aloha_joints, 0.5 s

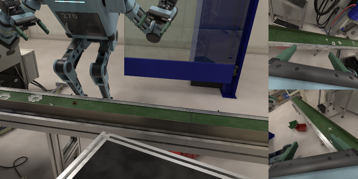R joints 62 31 -17 144 -112 85 -4, 435 -88 670, 26 77 -58, 93 -37 -8, 110. L joints 10 30 78 138 -80 89 -13, 339 459 709, 74 -35 -57, -29 -94 20, 110. Torso joints 116. Camera 1401 581 912, -88 -16 -44, -19 98 2
[0.170, 0.529, 1.362, 2.415, -1.391, 1.554, -0.224, 1.00, 1.077, 0.547, -0.292, 2.510, -1.953, 1.476, -0.068, 1.00, 0.116]

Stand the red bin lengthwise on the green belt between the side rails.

[0.125, 0.535, 1.393, 2.418, -1.354, 1.513, -0.235, 1.00, 1.131, 0.647, -0.355, 2.520, -1.927, 1.376, -0.014, 1.00, 0.095]
